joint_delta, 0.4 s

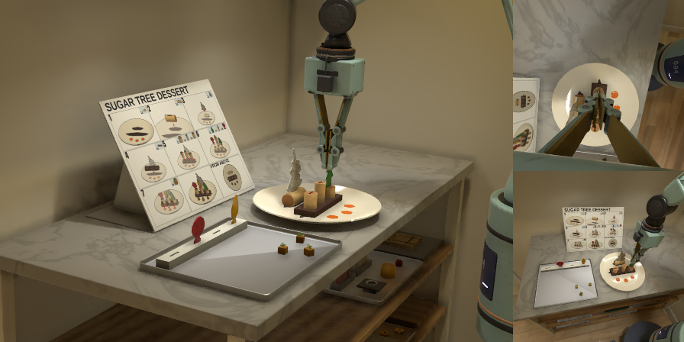R joints 4 16 134 0 30 111, 524 -35 116, -1 0 -100, -91 42 0, 1. Torso joints 19. Base. Camera 583 1933 608, 6 -96 -26, -100 -7 4

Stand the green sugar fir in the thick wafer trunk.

R500503503500494500499 B500500500
